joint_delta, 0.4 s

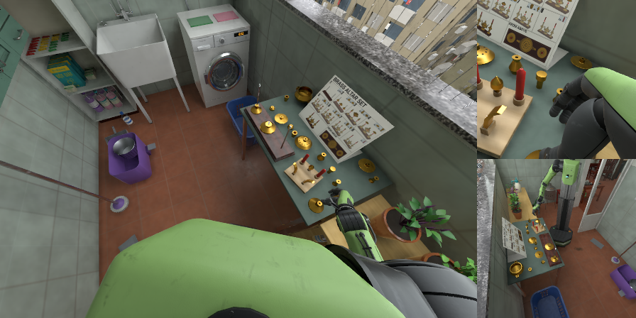R joints -27 34 107 -42 77, 376 -352 166, 26 22 -94, 72 -69 4, 42, tips 15 18 124, 23 75 125, 6 75 125, -10 40 66. Torso joints 848. Base. Camera 113 12 884, 47 9 -88, 18 -98 0

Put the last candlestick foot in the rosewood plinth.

R487476417619548500t500500500i500500501m501500501r500500500 B500500500
